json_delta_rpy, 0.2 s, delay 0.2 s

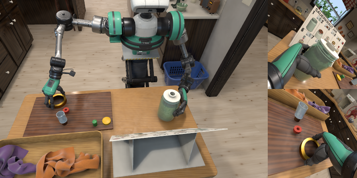R 432 -565 28, 0 0 -100, 86 -51 0, 88, tips 15 -5 124, 24 100 126, 6 96 125, -10 40 64, -21 39 58. L 583 50 89, 29 -94 -20, -96 -29 -1, 94, tips 15 10 124, 21 -101 125, 4 -99 125, -12 -98 122, -28 -94 107. Base. Camera 1069 -250 760, -67 14 -73, 15 99 5

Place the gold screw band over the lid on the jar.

{"right": {"position": {"x": 1.7, "y": 5.0, "z": 27.9}, "rotation": {"roll": 0.0, "pitch": -0.1, "yaw": 2.0}, "grip": 0.76, "thumb": {"thumb_x": 0.7, "thumb_y": -1.6, "thumb_z": -0.2}, "index": {"index_x": -0.1, "index_y": -1.5, "index_z": 0.2}, "ring": {"ring_x": 0.1, "ring_y": -0.1, "ring_z": -1.5}, "little": {"little_x": -0.6, "little_y": 0.0, "little_z": -1.6}}, "left": {"grip": 0.83}}
